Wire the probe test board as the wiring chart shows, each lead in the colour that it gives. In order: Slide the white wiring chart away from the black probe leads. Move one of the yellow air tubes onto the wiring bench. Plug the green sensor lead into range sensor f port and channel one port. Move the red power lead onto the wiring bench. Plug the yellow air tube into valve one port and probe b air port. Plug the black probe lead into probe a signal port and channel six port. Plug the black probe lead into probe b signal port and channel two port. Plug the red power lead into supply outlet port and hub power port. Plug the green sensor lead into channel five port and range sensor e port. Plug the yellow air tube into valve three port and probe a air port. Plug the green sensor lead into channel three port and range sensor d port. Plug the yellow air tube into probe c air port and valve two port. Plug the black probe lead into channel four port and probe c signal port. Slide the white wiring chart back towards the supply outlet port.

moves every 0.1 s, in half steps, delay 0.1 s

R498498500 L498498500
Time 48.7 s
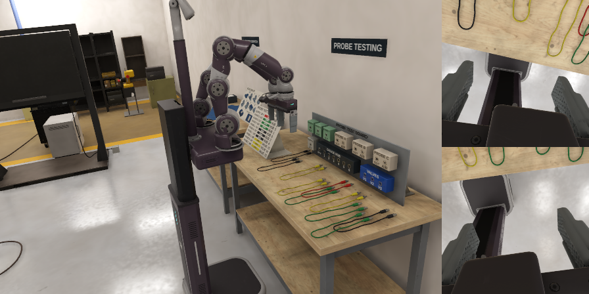C521 R559615583500600499535500406094e500523587 L562632667500600500536500407094e505535672

B500502500
B499508500
R496498504 B498516499
B497523498
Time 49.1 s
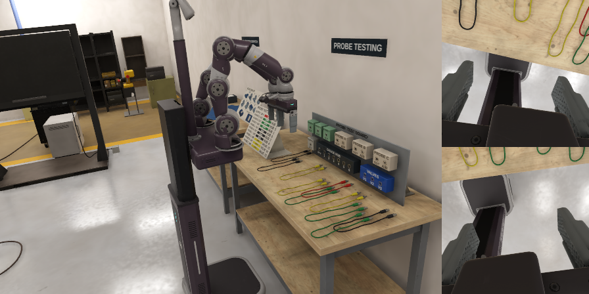C521 R559616585499600500535500406094e500523588 L561632668500600500536501407094e505535673

B497531498
B496539498
B495544497
B494550497
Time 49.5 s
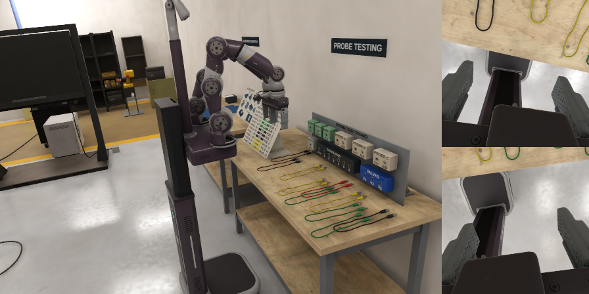C521 R551615598499600500534500406094e493523600 L554632682500600500535500406094e499534685

B494555497
B493560496
B493564496
B493566496
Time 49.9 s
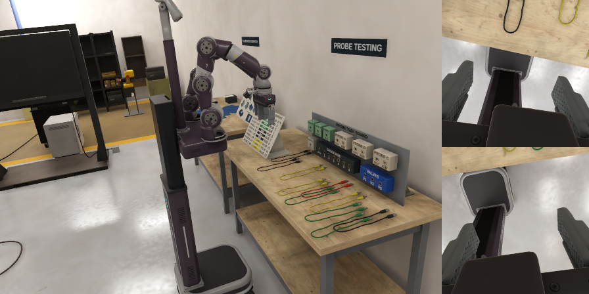C521 R540615620499600500533500406094e482523621 L543632703500600500534500406094e488535706

B493568495
B493569495
B492569496
B492568496
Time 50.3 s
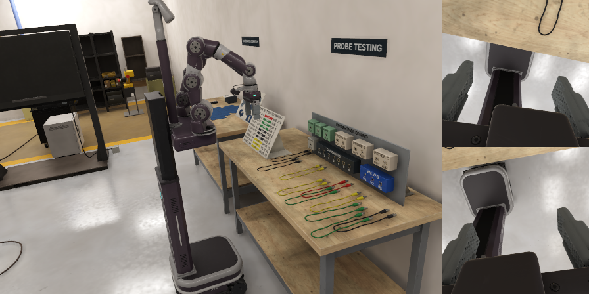C521 R526615646499600500532500405094e469523648 L531632730500600500533500405094e476535733

B493566496
B493565496
B493561496
B494556496
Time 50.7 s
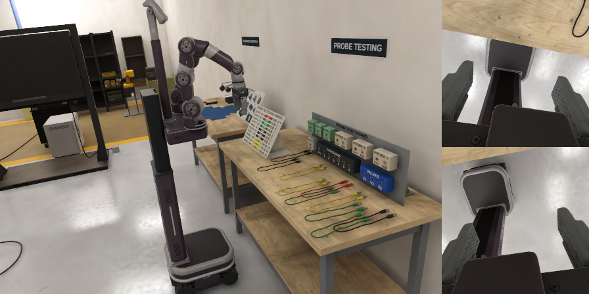C521 R513615672499600499531500405094e455523675 L519632755500600500532500405094e464535759

B494551497
B495545498
B496539498
B496532498
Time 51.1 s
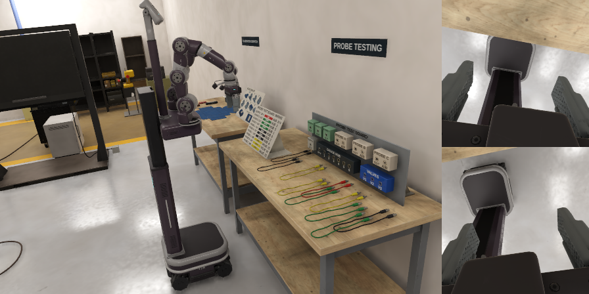C521 R503615692499600499530499405094e445523696 L510632775500600500531500405094e455535780

B497525498
B498518499
B499510499
hold
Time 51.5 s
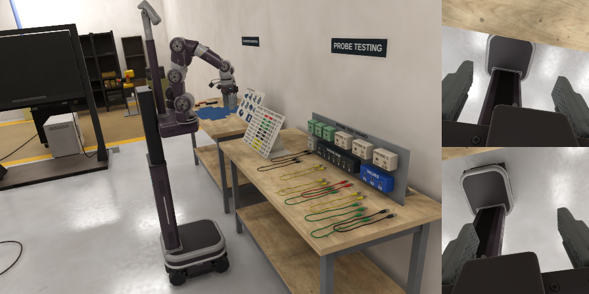C521 R499615701499600499529499404094e440523706 L506632784500600500530500405094e450535790

hold
hold
hold
hold
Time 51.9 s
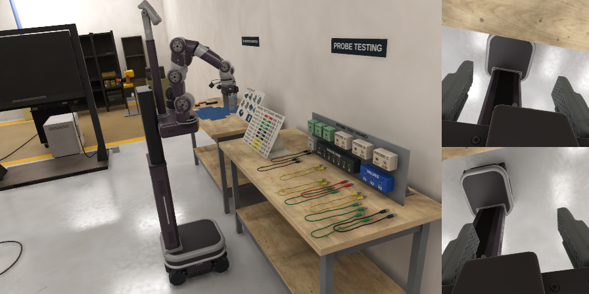C521 R499615700499600500529500404094e440523707 L506632783500600500530500405094e450535791

hold
R496500502 L496502502
R498512500e500512500 L498512500e500512500
R498526500e500528500 L498526500e500528500
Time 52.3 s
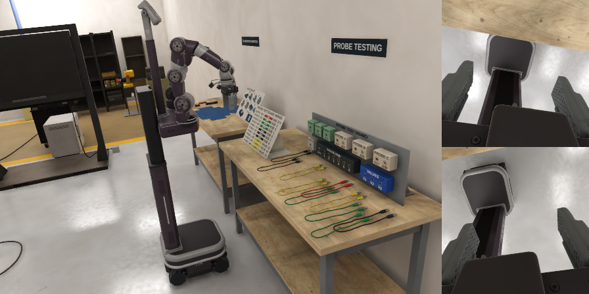C521 R499616700499600499529500404094e440523707 L506633783500600500530500405094e450535791

R498538500e500538500 L498538500e500538500
R498548500e504542500 L498546500e504544500
R498546502e504542500 L498546500e502544500
R498542502e500542500 L498542502e502542500
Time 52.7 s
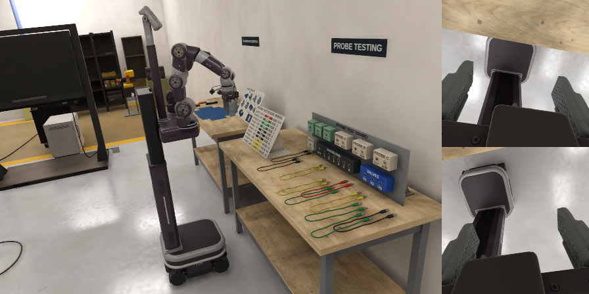C521 R499626700499600500529500404094e441531707 L506642783500600500530500405094e451542791

R498538500e498540500 L498538502e500540500
R498538500e500540500 L498540500e500540500
R496536500e498540500 L498536500e498540500
R498538500e498540500 L496538500e498540500
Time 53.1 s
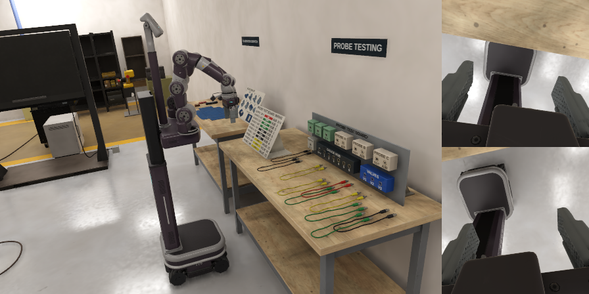C521 R499635700499600500529500404094e441540707 L506652783500600500530500405094e451552791

R498538502e500540500 L496538502e500540500
R498536502e498540500 L498536502e500540500
R498528500e494540500 L498528500e494538500
R498512500e494526500 L498514500e494524500
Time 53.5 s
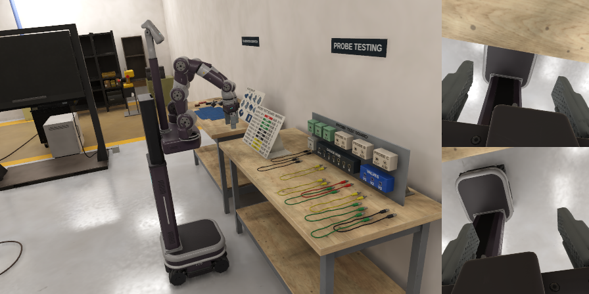C521 R499643700499600500529500404094e441549707 L506660783500600500530500405094e451561791

hold
hold
hold
hold
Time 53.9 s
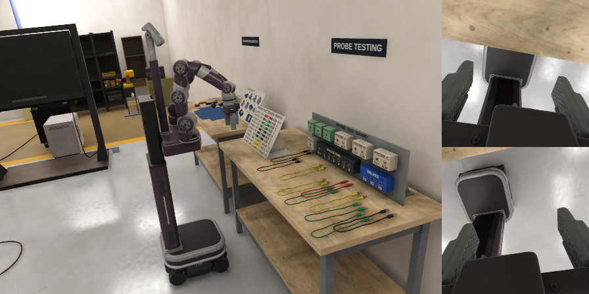C521 R499644700499600500529500404094e440552707 L506661783500600500530500405094e450564791

R518510511500500498485 L505502520500500498486
R541520524502500496460 L512506544502500496460
R565528536502498494470 L521512565502498494473
R582534543502498492471 L527516581502498492471
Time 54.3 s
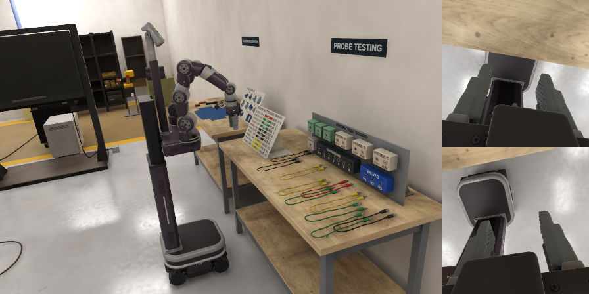C521 R505647703501600500529500404053e445553707 L508662789502600501530500405054e450564793

R588538547504498492500 L529516589504500492500
R590540549504498490482 L530514591504500492483
R588538547504498490500 L528514591504498492500
R588538547504498490495 L528514593504498492494
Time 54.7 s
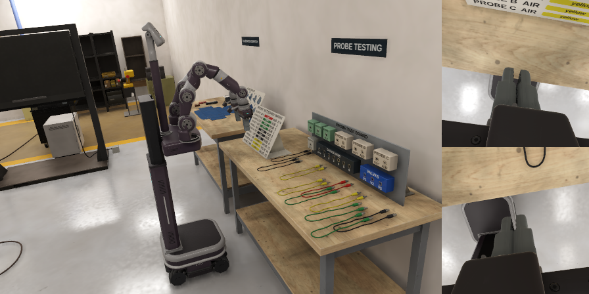C521 R525656713506600502531500405004e463557709 L515666809507600502531499405006e454567801

R590538547504498490500 L528516593504498492500
R590538547504500490500 L530516591504498492500
R590538547504500492500 L530514591504500494500
R588538545504498492500 L528514591504500494500
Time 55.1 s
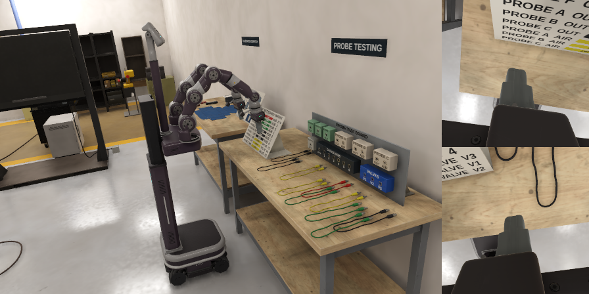C521 R545665723511599504532500405000e481566713 L521670829512599503532499405000e459572810

R586536545502498492500 L527514587504498494500
R580534541502500492500 L525512579504498494500
R561526532 L518508561
R541518522502498494500 L512504540
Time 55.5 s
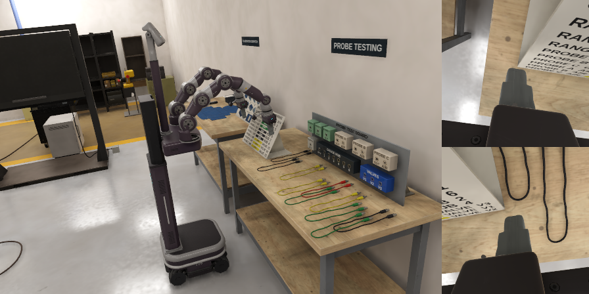C521 R563673733514599505532500405000e495579718 L527674847515599505533500406000e464579820

R520506509 L505500520
R506500502 L498498506502500498500
hold
L498498498
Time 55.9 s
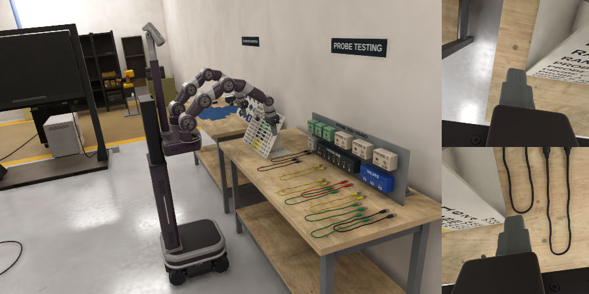C521 R568675735516599505533500406000e499584720 L528674851516599505533500405000e465581823

hold
hold
hold
R496496498 L498496498
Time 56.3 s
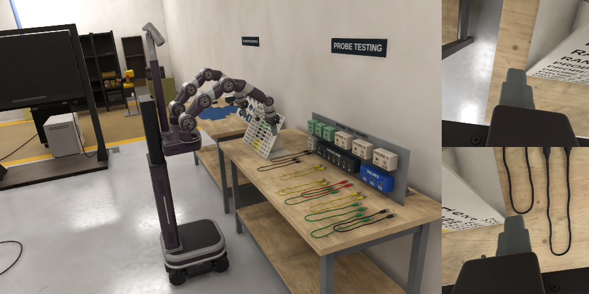C521 R568675735516599505533500406000e499584720 L528674851516599506533500405000e465581823

hold
hold
hold
R502522504 L504522498
R504546508 L508548496
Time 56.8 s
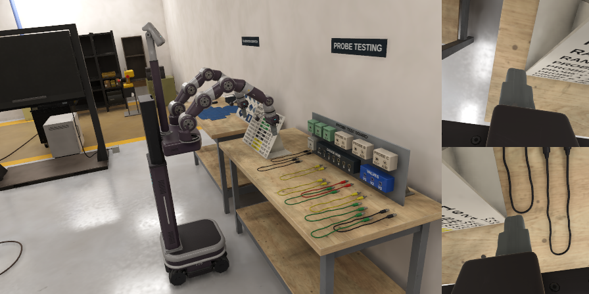C521 R568674735516599505533500406000e499584720 L528674851516599506533500405000e465581823

R508564512502502500500 L512564496
R509566514 L514568493500500498500
R505556514 L512556490
R499538514 L510538488
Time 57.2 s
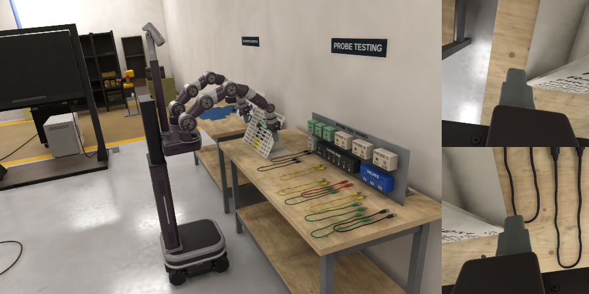C521 R569687737516599506532501405000e504592721 L531687850516599506533500406000e470589824

R495518514 L506518488
R494504512 L502504488
L500498492
hold
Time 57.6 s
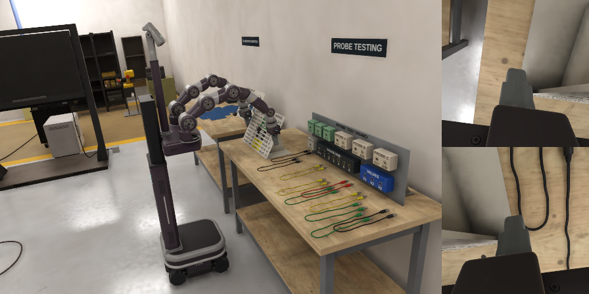C521 R569693740516598506532500405000e505596723 L533693847517598506533500405000e473593823

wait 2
L498498498
R498498502 L498498496
R496498504
L500498494
R496498504
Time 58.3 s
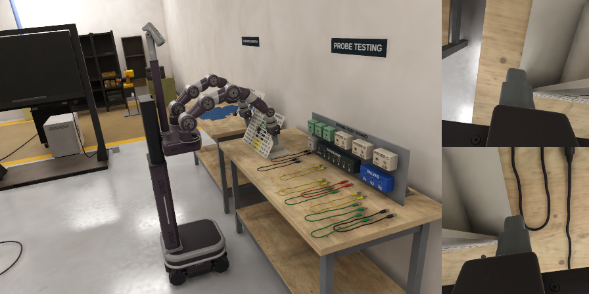C521 R569693741516598506532501405000e505596724 L533693847517598506533500406000e473593823

hold
hold
L500498496
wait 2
R488498500 L490498492
R472498495 L476498489
R456498492 L459498484
R444498488 L447498480500502500500
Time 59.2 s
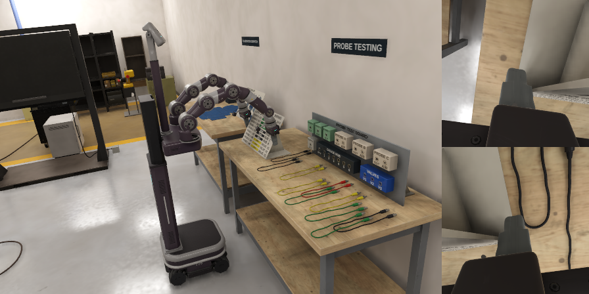C521 R567693740517598506532501405000e504594723 L531693846517598506533500406000e472591823

R433498483500502500500 L443498478
R433498483 L441498478
R437498484 L443496478500502502500
R437496484498500502500 L443496480
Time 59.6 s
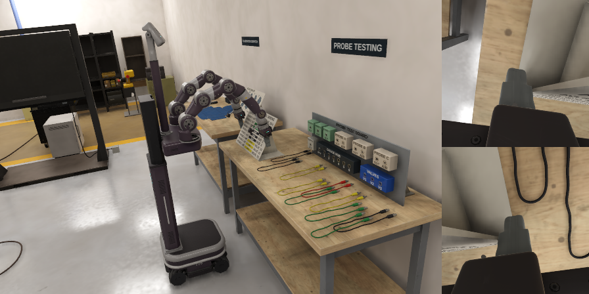C521 R554693736517598506531501405000e498586721 L519693843518598506532500405000e466584821

R437496484 L443498480500502500500
R433500485500502502500 L447498480500504500500
R435500482 L447498480
R439498484 L445498480
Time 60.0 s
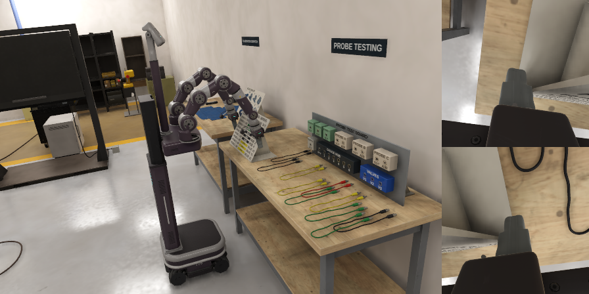C521 R541693732517598506530500405000e492580720 L508692839518598506531500405000e461578820

R449498488 L453498482
R462498491 L463498485
R474500495 L476498489
hold
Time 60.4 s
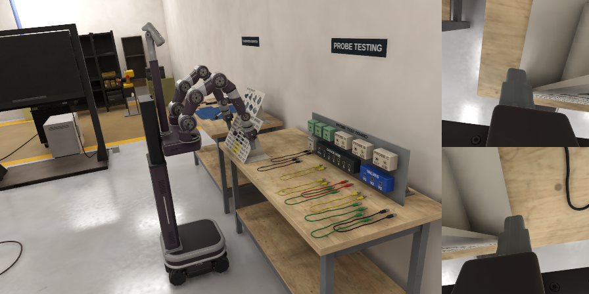C521 R531693729517598506530501405000e487576718 L498692836518598506531500405000e456575818

hold
R496498502
R494498502500500500500
hold
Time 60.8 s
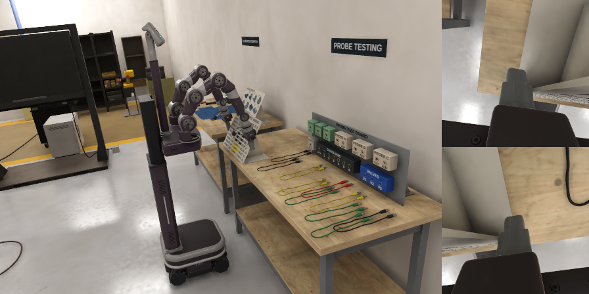C521 R530693729517598506530501404000e487576718 L497692836517598506531500405000e456575818

hold
R498494488 L496494510500502502500
R499484474498498500500 L491484522498504502500
R495458476 L485458519
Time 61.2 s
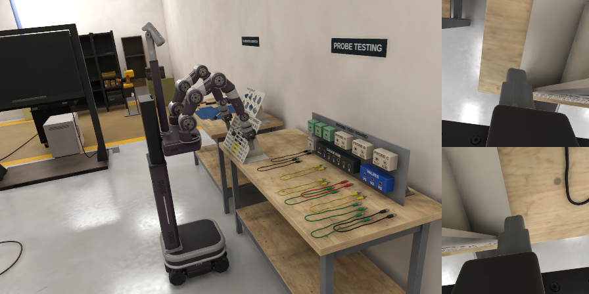C521 R529692728517598506529501404000e487575717 L496692836517598505530500405000e456574819

R491430482498500500510 L484430509500500500510
R493410484500500498506 L486410509502500498506
R503404484502500496508 L495404514502500496500
R534412487504500490500 L523412531504500490509
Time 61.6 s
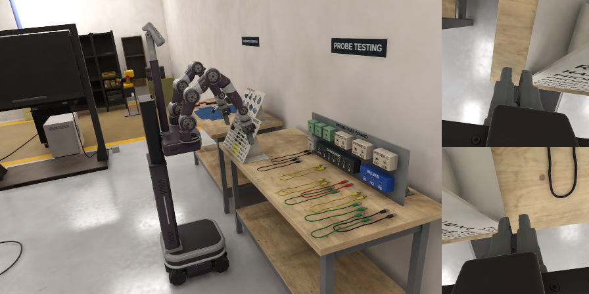C521 R529679723518598505530500405005e477567714 L494679840517598505529500404002e446566817

R566424491505500484517 L552424546505500484519
R584436495505500482500 L568436553507500480500
R590442497505500478507 L574442555507500478506
R590448507507500478500 L580448545507500478500
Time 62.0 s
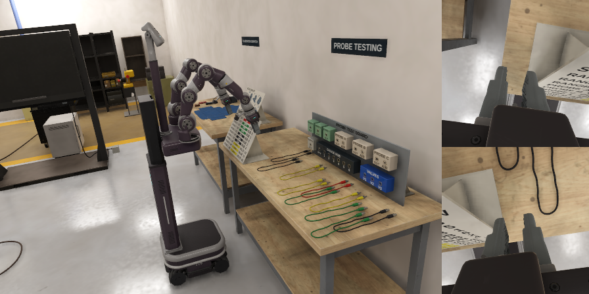C521 R541662721528596509530500405021e472563711 L503661849528596509529500404021e440562816

R591450519507500478500 L585450531507500478500
R587458537505500480500 L595460512505500482500
R582468553505500484500 L598470498505500484500
R578474559505500484500 L598474490505500484500
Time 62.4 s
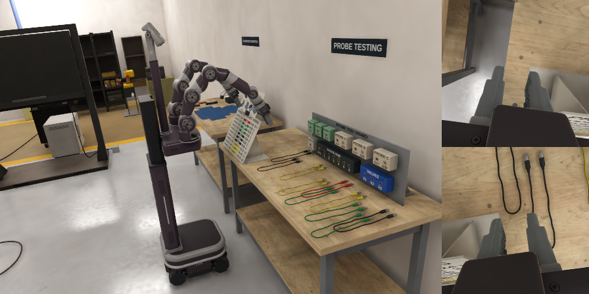C521 R561652725542590513530500405028e478565712 L522651856542590512529500404027e446565819

R568478555503500486500 L592478486503500486500
R552482544504500488500 L570482489504500488500
R533486531504500492500 L546486492
R515490517 L522490493502500494500
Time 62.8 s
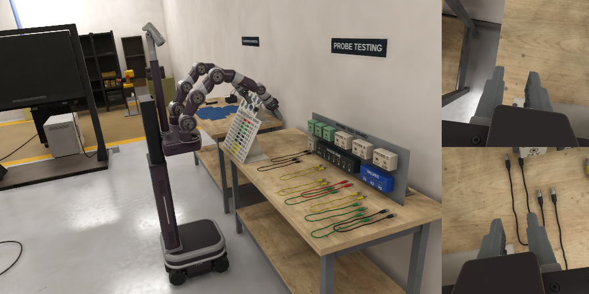C521 R577647737550585515530499405028e486570716 L542647854550585515529500404027e455570818

hold
hold
hold
hold
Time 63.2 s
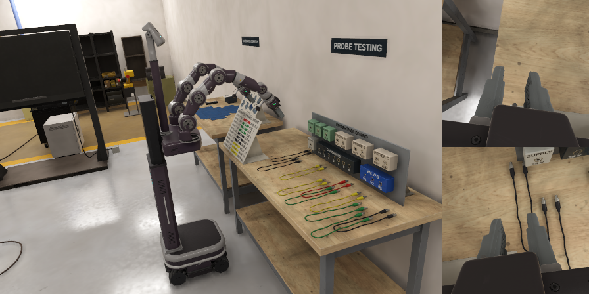C521 R579646739551584516530500405028e487571717 L545646854552584516529500404027e456571818

B501496500
B502489500
B504482500
B505475500
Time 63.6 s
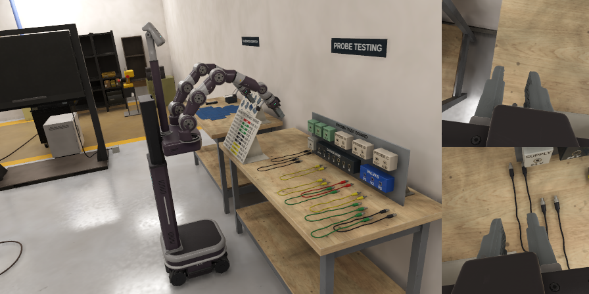C521 R580646738552584516530499405028e488571715 L546646853552584516529500404027e457571816

B507467500
B508461501
B510454501
B511449500
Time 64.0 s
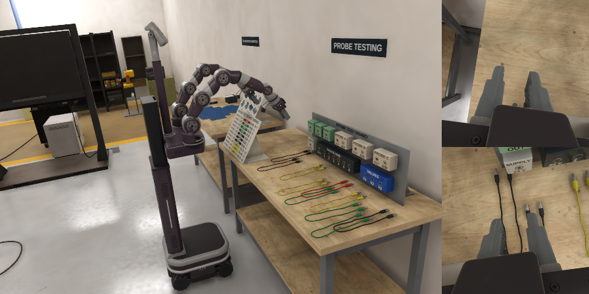C521 R587646725551584516530500405028e495571703 L553646840552584516529500404027e464571804

B512444500
B512441501
B513437501
R498498498 B514434500
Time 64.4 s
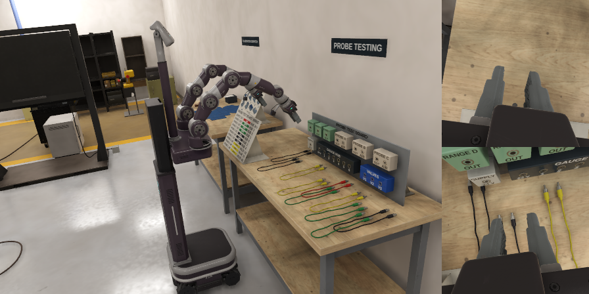C521 R599647704551584516530500405028e507571681 L565646818552584516529500404027e476571782

B514432500
B514431501
B514432501
B514433500
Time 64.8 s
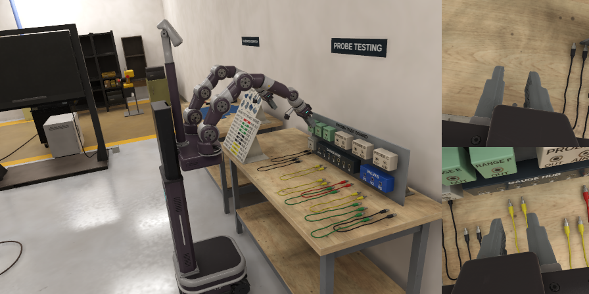C521 R614647677551584516531500405028e522571655 L580646791552584516529500404027e491571756

B514434500
B513437501
B513439501
B512443500
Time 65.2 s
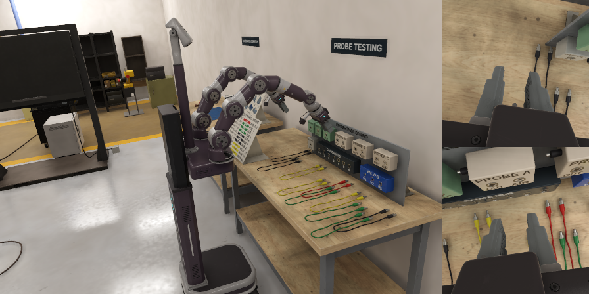C521 R629647651551584516531500405028e537571629 L594646765552584516530500404027e505571730

B510449500
B510454501
B509461501
B507467500
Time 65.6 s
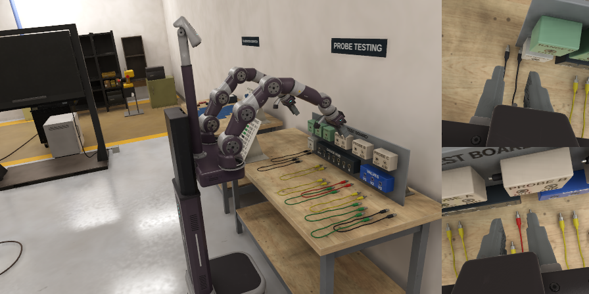C521 R641647630551584517531500405028e548571608 L606646744552584517530500405027e516571709

B505473500
B504480500
B503488500
hold
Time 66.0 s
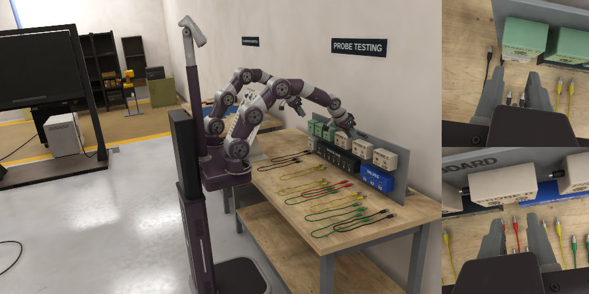C521 R647647619551584517531500405028e554571597 L612646734552584517530500405027e523571698

hold
hold
hold
hold
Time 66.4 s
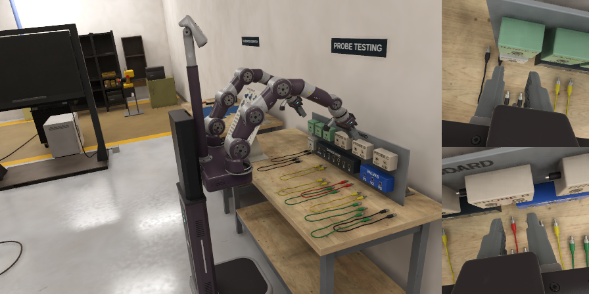C521 R647646619551584516531500405028e555571596 L612646733552584516530500405027e523571697

hold
hold
hold
R488512516 L500506486500496500500
